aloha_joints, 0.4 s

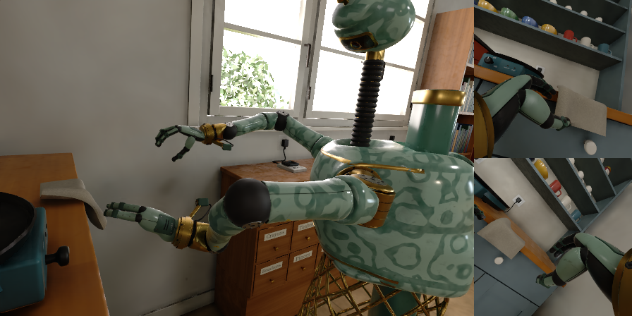R joints 120 31 60 90 0 10 -63, 554 -11 924, 55 45 -71, 55 45 71, 50, tips 12 8 105, 18 70 106, 3 71 105. L joints 99 37 41 105 -16 100 11, 537 226 839, 98 -15 -9, -17 -81 -57, 52, tips 13 -7 104, 18 -71 105, 3 -72 106. Torso joints 487. Camera 217 682 1088, 19 -96 -22, -98 -21 7
[1.734, 0.644, 0.720, 1.840, -0.286, 1.752, 0.189, 0.65, 0.013, -0.007, 0.104, 0.018, -0.071, 0.105, 0.003, -0.072, 0.106, 2.094, 0.543, 1.040, 1.563, 0.008, 0.182, -1.096, 0.62, 0.012, 0.008, 0.105, 0.018, 0.070, 0.106, 0.003, 0.071, 0.105, 0.487]

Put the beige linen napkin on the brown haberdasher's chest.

[1.650, 0.685, 0.803, 1.829, -0.289, 1.728, 0.415, 0.65, 0.013, -0.007, 0.104, 0.018, -0.072, 0.105, 0.003, -0.072, 0.106, 2.094, 0.543, 1.040, 1.562, 0.008, 0.182, -1.096, 0.62, 0.012, 0.008, 0.105, 0.018, 0.071, 0.106, 0.003, 0.071, 0.105, 0.487]
